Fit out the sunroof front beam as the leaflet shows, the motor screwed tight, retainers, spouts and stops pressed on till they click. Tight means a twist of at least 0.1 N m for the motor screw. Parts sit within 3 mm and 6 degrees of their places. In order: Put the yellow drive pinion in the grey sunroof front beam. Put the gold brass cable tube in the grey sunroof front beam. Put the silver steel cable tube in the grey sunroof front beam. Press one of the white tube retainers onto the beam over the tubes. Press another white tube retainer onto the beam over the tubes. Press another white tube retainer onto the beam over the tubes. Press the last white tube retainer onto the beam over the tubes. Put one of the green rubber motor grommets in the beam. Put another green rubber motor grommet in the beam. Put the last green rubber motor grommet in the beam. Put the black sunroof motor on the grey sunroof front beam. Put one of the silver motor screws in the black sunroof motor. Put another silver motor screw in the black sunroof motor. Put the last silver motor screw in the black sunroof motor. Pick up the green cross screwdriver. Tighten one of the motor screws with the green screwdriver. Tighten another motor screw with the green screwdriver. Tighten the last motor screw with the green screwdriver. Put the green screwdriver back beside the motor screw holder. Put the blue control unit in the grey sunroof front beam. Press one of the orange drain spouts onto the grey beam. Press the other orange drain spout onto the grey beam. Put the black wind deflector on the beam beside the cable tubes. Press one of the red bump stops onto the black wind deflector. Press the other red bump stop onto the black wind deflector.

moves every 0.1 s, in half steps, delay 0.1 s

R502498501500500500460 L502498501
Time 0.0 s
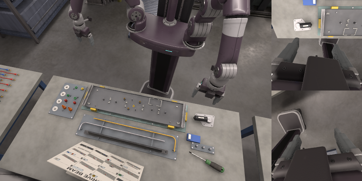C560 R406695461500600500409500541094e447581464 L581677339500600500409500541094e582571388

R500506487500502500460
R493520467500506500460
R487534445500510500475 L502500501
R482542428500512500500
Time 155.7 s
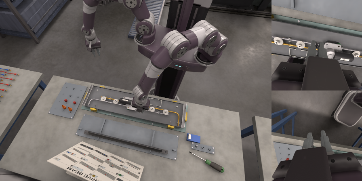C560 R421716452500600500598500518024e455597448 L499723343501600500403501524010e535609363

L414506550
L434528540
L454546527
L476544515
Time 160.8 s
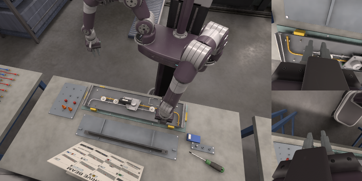C560 R421716452500600500598500518024e455597448 L536727324499600500403499524023e552606347

L600498448
L599498447
L599500447
L599500447
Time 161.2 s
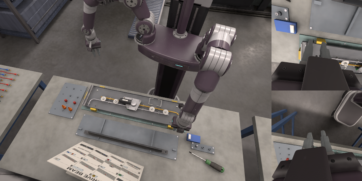C560 R421716452500600500598500518024e455597448 L557726312499600500403499524023e567606339

L600498446
L597504449
L593516451
L580532458
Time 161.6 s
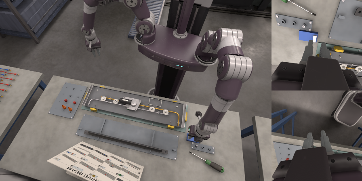C560 R421716452500600500598500518024e455597448 L578727301499600500403499524023e582608332

L552554475
L527558488
L511546496
L504528501
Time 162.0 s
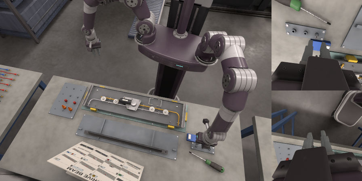C560 R421715452500600500598500518024e455597448 L587738295500600501403500524023e589618327

L502512501
hold
hold
hold
L502518501
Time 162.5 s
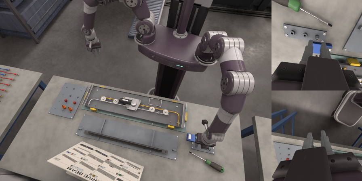C560 R421716452500600500598500518024e455597448 L587741295500600500403500524023e589622326

L500536503
L502536501
L503528502
L503514502
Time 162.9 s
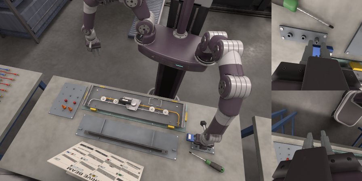C560 R421716452500600500598500518024e455597448 L587747295500600500403500524023e589627325

hold
hold
L502498501500500500477
hold
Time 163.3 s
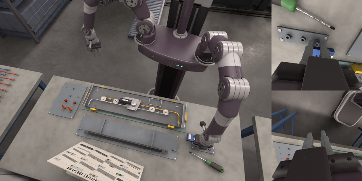C560 R421716452500600500598500518024e455597448 L587749295500600500403500524023e589629324

hold
hold
hold
hold
L502474501
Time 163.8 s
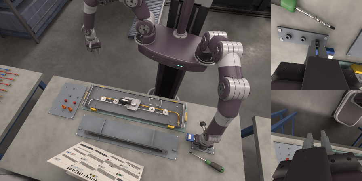C560 R421716452500600500598500518024e455597448 L587749295501600500403500524010e589629324

L502448501500498500500
L502424501
L498410503
L481410515
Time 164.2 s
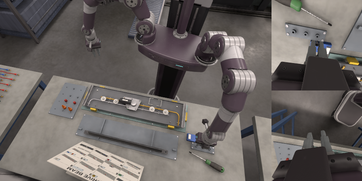C560 R421716452500600500598500518024e455597448 L587736295501600499403501523010e589620327

L460422530
L437450545
L421480558
L415494561
